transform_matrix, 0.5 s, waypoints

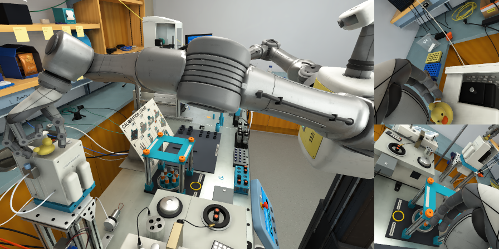R 512 -220 358, 0 0 -100, 34 94 0, 39, tips 14 23 134, 26 79 135, 6 79 135, -11 44 71. L 821 406 449, -15 7 -99, -69 -72 5, 54, tips 13 -16 134, 25 -86 135, 7 -86 135, -11 -43 71. Base. Camera 383 707 731, 23 -86 -46, -96 -27 3
right matrix: -0.941 0.340 0.004 0.512 0.340 0.941 -0.002 -0.220 -0.004 0.000 -1.000 0.358; gripper: 0.039; thumb: 0.014 0.023 0.134; index: 0.026 0.079 0.135; middle: 0.006 0.079 0.135; ring: -0.011 0.044 0.071
left matrix: 0.708 -0.690 -0.146 0.821 -0.688 -0.722 0.074 0.406 -0.157 0.048 -0.986 0.449; gripper: 0.054; thumb: 0.013 -0.016 0.134; index: 0.025 -0.086 0.135; middle: 0.007 -0.086 0.135; ring: -0.011 -0.043 0.071
base: 0.000 0.000 0.000

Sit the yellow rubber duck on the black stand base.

right gripper: 0.040; index: 0.026 0.078 0.135; ring: -0.011 0.043 0.071
left matrix: 0.709 -0.690 -0.146 0.821 -0.688 -0.722 0.074 0.407 -0.156 0.048 -0.987 0.450; gripper: 0.036; thumb: 0.015 -0.027 0.134; index: 0.025 -0.076 0.135; middle: 0.007 -0.076 0.135; ring: -0.011 -0.044 0.071
